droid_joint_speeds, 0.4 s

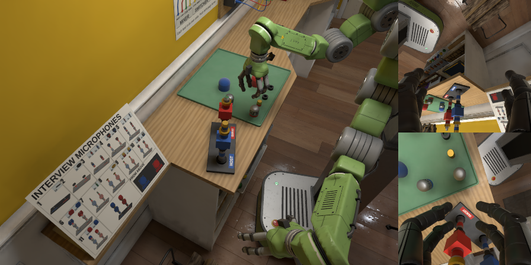R joints -23 -29 66 77 118 150 1, 395 -60 200, 0 0 -100, -78 63 0, 37, tips 18 -27 146, 18 26 146, -18 26 146, -18 -26 147. L joints 69 -6 54 53 133 164 -102, 305 503 179, 26 -43 -87, 85 52 0, 126, tips 18 74 147, 18 -74 147, -18 -74 147, -18 74 147. Torso joints 837. Base. Camera 435 830 946, 12 -64 -76, -98 -20 0

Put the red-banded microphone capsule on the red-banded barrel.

[0.41, -0.23, -0.36, 0.27, 0.48, -0.63, -0.56, 0.71, 0.000, 0.000, 0.000, 0.000, 0.000, 0.000, 0.000, 0.000, 0.000, 0.000, 0.000, 0.000, 0.00, 0.01, -0.01, 0.00, 0.00, 0.00, 0.00, 0.00, 0.000, 0.000, 0.000, 0.000, 0.000, 0.000, 0.000, 0.000, 0.000, 0.000, 0.000, 0.000, 0.000, 0.000, 0.000, 0.000]
